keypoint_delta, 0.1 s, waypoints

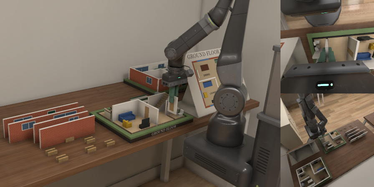R 173 550 1432, 1 100 0, -77 1 -64, 7. Base. Camera 1460, 2 35 94, 100 -6 0

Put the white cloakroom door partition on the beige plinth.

R501516500493501496503501505 B500499500
